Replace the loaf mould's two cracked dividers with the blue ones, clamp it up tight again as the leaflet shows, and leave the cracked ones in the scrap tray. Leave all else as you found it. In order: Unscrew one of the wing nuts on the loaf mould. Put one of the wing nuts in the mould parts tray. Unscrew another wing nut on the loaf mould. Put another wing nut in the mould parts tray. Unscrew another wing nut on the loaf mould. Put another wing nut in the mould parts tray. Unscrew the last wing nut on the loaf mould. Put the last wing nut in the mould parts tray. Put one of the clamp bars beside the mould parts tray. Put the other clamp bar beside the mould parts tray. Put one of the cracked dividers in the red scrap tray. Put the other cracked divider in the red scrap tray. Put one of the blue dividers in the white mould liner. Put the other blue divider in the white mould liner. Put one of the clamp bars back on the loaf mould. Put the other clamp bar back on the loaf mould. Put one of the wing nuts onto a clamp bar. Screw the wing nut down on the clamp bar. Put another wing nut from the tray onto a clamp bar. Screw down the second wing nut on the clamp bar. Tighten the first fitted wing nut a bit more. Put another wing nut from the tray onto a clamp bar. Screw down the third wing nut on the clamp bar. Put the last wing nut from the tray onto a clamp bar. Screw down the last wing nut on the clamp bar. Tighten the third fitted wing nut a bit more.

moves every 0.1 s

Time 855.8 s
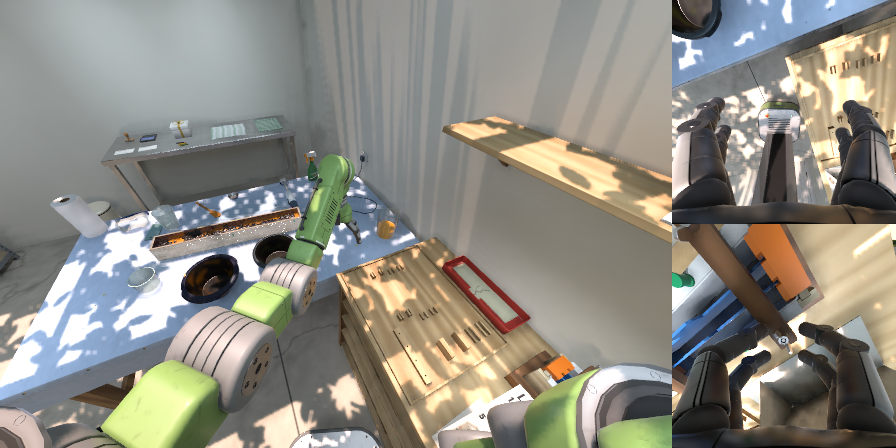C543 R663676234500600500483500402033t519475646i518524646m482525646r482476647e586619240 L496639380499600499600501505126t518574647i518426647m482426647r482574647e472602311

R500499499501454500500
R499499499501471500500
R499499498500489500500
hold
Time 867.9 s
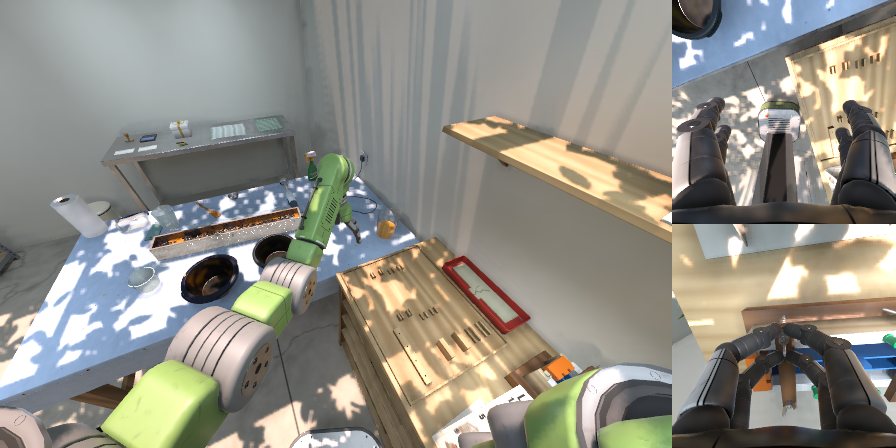C543 R663676233500600499464501593000t519491646i518507645m482508646r482493645e588630239 L496639380499600499600501505126t518574647i518426647m482426647r482574647e472601311

Rt500502499i500499499m500496498
Rr500501499
Ri500499500r500501500
Ri500498499m500495498r500502499
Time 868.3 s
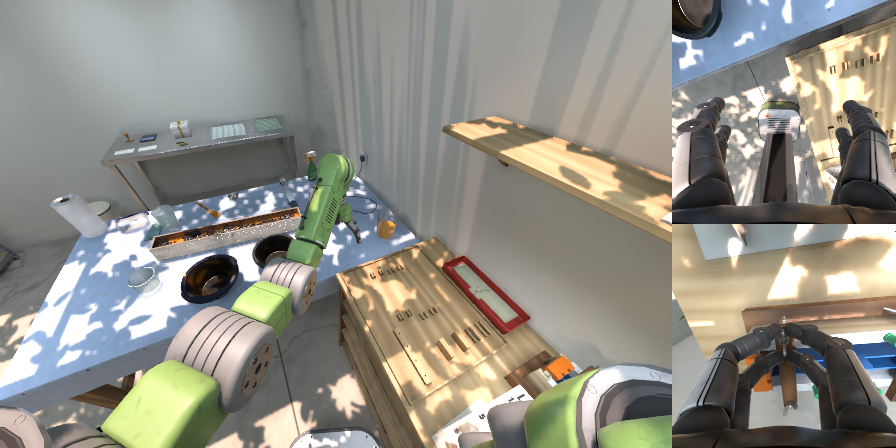C543 R663676233500600499464501593001t519491646i518508645m482508646r482492645e588630239 L496639380499600499600501505126t518574647i518426647m482426647r482574647e472601311

Rt500505498i500493498m500491496r500506498
Ri500493497m500490496r500507497
Ri500495498m500492497r500505498
Rt500501499i500498499m500497499r500502499
Rt500499500i500501500m500501500r500499500
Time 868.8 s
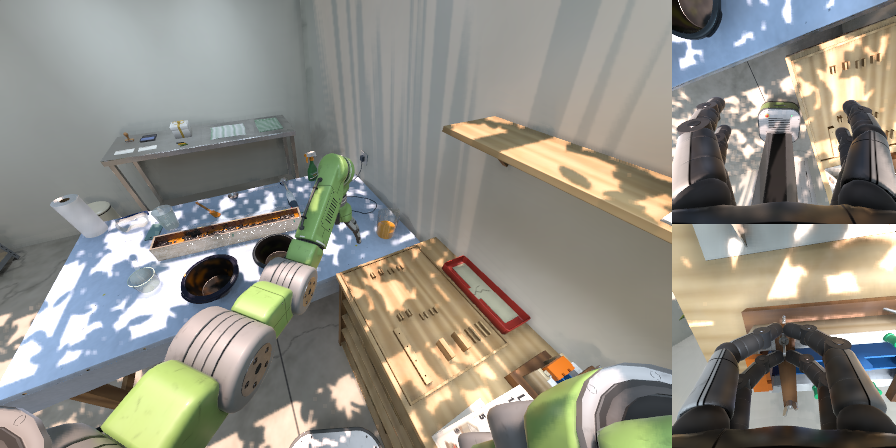C543 R663676233500600499465501593000t519491646i518507645m482508646r482492645e588630239 L496639380499600499600501505126t518574647i518426647m482426647r482574647e472601311

Rt500498500i500502500m500502500r500498500
Rt500498500i500503500m500502500r500498500
Rt500497500i500503500m500502500r500497500
Rt500495500i500505500m500505500r500495500
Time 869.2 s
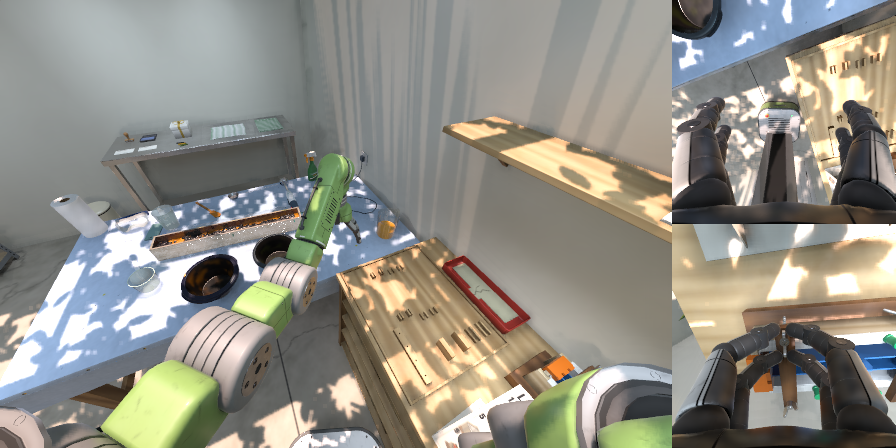C543 R663676233500600499464501593006t519488646i518510645m482511646r482490645e588630240 L496638380499600499600501505126t518574647i518426647m482426647r482574647e472601311

Rt500490501i500511501m500511500r500489501
Rt500489500i500513501m500513500r500487501
Rt500491500
hold
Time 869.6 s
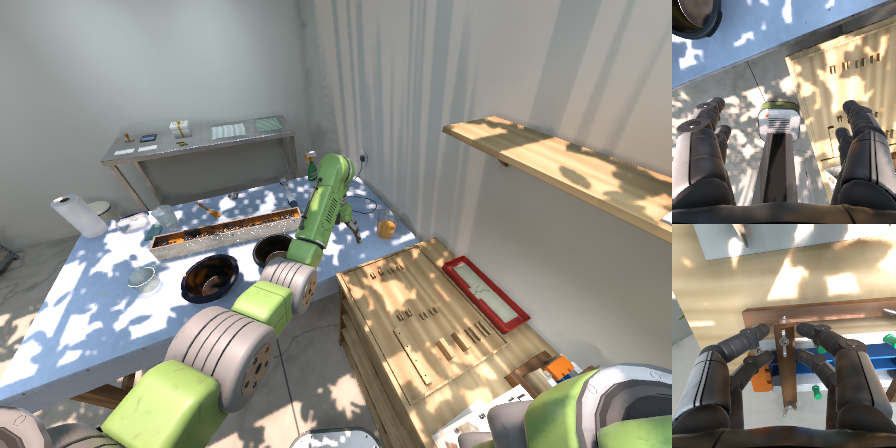C543 R663676233500600499464501593029t519477646i518522646m482522646r482478646e588630240 L496638380499600499600501505126t518574647i518426647m482426647r482574647e472601311

hold
R498499499500499500500
R499499499500486500500
R499499499500469500500
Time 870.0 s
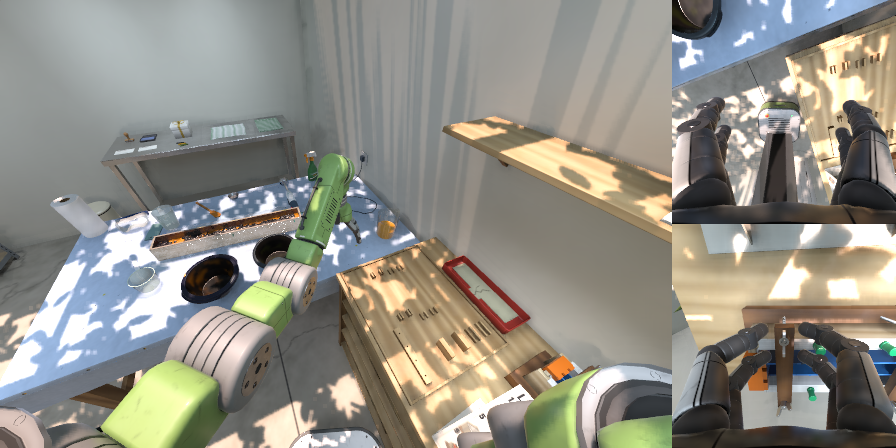C543 R663675233500600499452501588032t519476646i518524646m482524646r482476646e588629240 L496638380499600499600501505126t518574647i518426647m482426647r482574647e472601311

R499499499500454500500
R499499499501446500500
R499500499500443500500
R499499499500443500500
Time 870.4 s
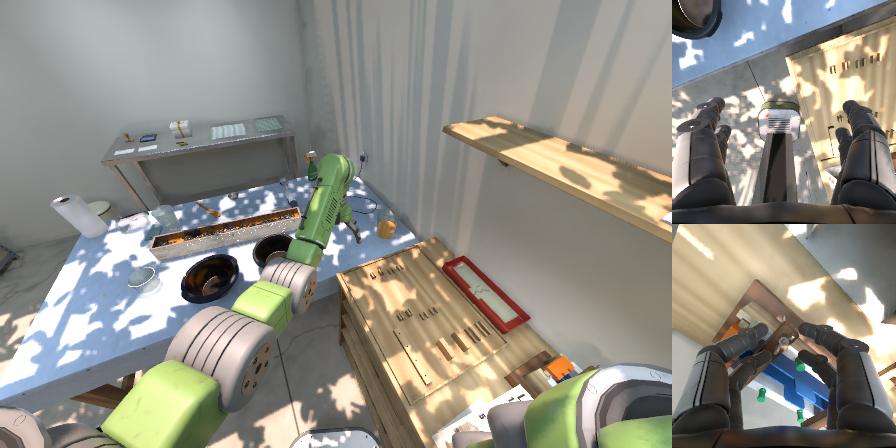C543 R664676233500600500404501529033t519476646i518524646m482524646r482476646e588627240 L496638380499600499600501505126t518574647i518426647m482426647r482574647e472601311

R499499499500443500500e498489501
R499499499500442500500
R498499499500442500500
R498499499501442500500
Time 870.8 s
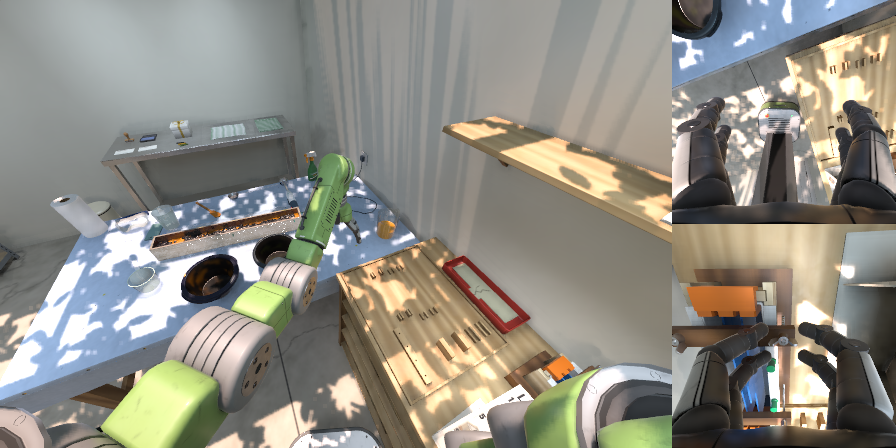C543 R663676233500600500410500457033t519476646i518524646m482525646r482476646e587623240 L496638380499600499600501505126t518574647i518426647m482426647r482574647e472601311

R499499499501443500500
R499499499500443499500
R499499499500443499500
R499499499500443500500
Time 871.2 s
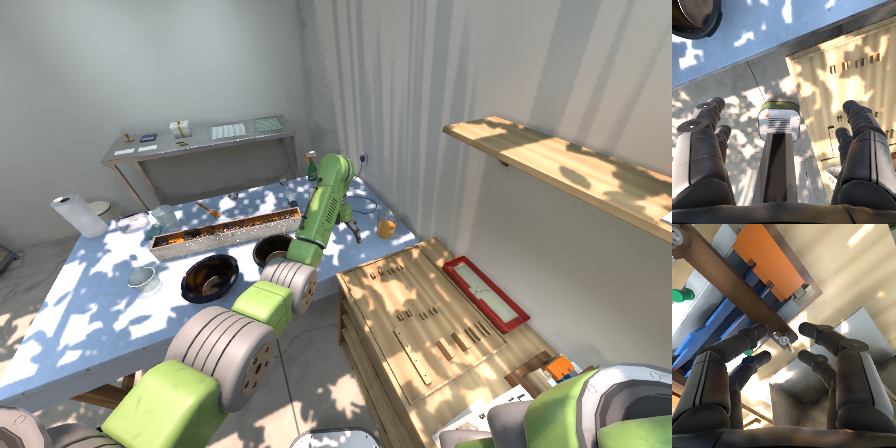C543 R663676234500600500480500402033t519476646i518524646m482525646r482476646e586620240 L496638380499600499600501505126t518574647i518426647m482426647r482574647e472601311

R499500499500447500500
R499499499500453500500
R499499499500469500500
hold
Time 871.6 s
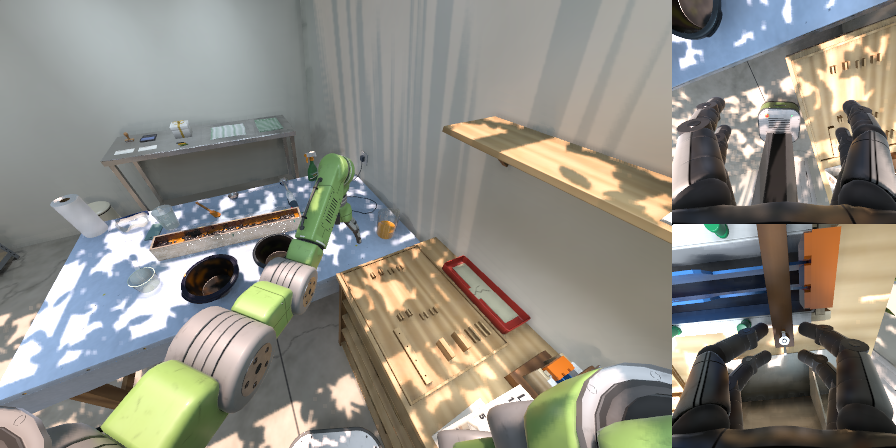C543 R663675234500600500534500406033t519476646i518524646m482525646r482476646e586618240 L496638380499600499600501505126t518574647i518426647m482426647r482574647e472601311

hold
R499499498
Rt500501500i500499500m500499500r500501500
Rt500504500i500495500m500496500r500504500
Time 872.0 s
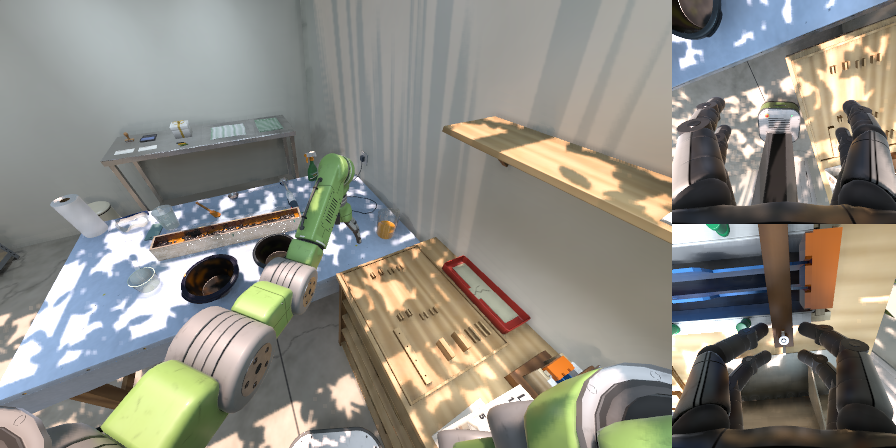C543 R663675233500600500536500407032t519476646i518524646m482524646r482476646e586617240 L496638380499600499600501505126t518574647i518426647m482426647r482574647e472601311

hold
Rt500504500i500495500m500496500r500504500
Rt500504500i500495500m500496500r500504500
Rt500504500i500495500m500496500r500504500
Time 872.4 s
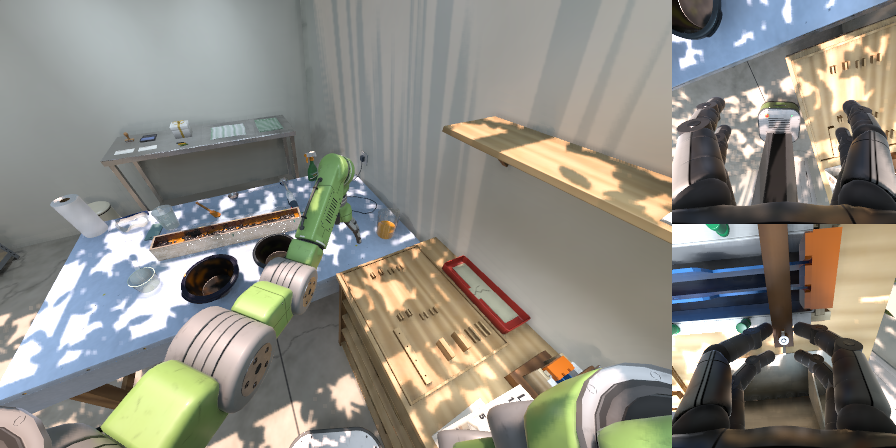C543 R663675233500600500536500407020t519481646i518518646m482519646r482481646e586617240 L496638380499600499600501505126t518574647i518426647m482426647r482574647e472601311

Rt500504500i500495500m500496500r500504500
Rt500504500i500495500m500496500r500504500
Rt500504500i500495500m500496500r500504500
Rt500504500i500496500m500496500r500504500
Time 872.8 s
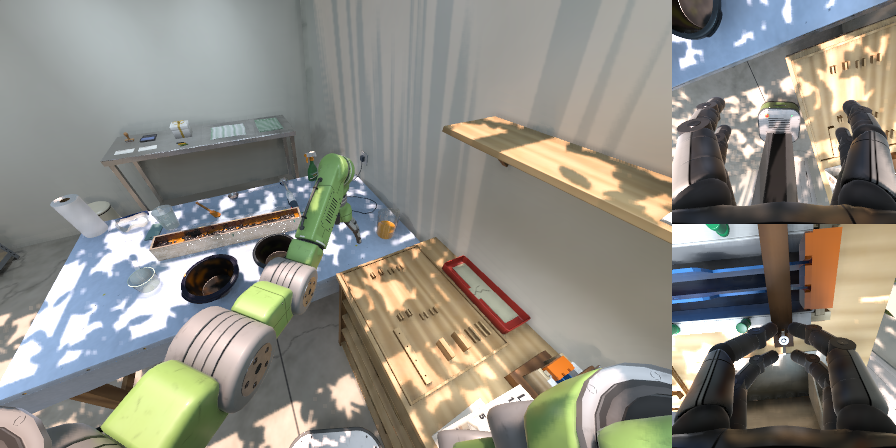C543 R663675233500600500536500407010t519486646i518512647m482515646r482486646e586617240 L496638380499600499600501505126t518574647i518426647m482426647r482574647e472601311

Rt500504500m500496500r500504500
Rm500496500r500504500
Rt500502499i500495498m500495498r500504498
Rt500500501i500499500m500499500r500500501
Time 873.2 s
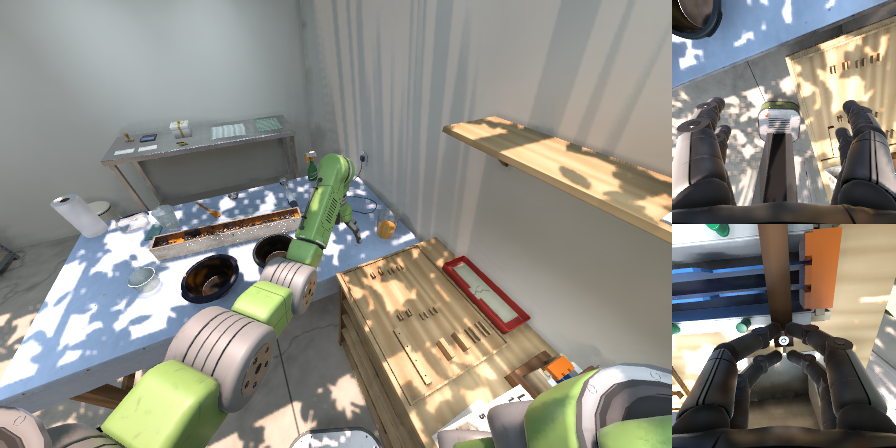C543 R663675233500600500536500407003t519490646i518509646m482510646r482490645e586617240 L496638380499600499600501505126t518574647i518426647m482426647r482574647e472601311

Rt500501500i500498500m500498500r500502500
R499499499500505500500t500504499i500494498m500494498r500506498
R499499499500512500500t500508496i500488495m500488495r500512495
R499499499500522500500t500509496r500511495
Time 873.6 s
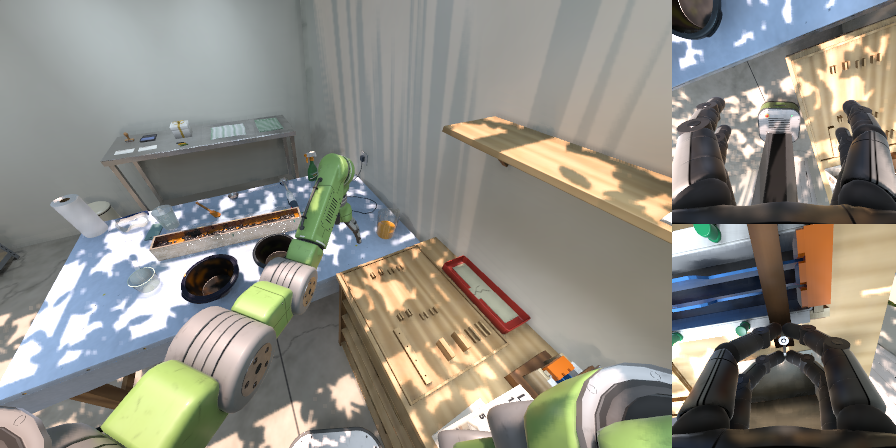C543 R663676233499600500524500403000t519491646i518506645m482508645r482494645e586618240 L496638380499600499600501505126t518574647i518426647m482426647r482574647e472601311

R499499499501531500500t500508497i500492496r500508497
R499498499500538499500r500507497
R499498499500543499500t500506497m500491496r500506497
R499498499500546500500t500506498i500494498m500493497r500505498
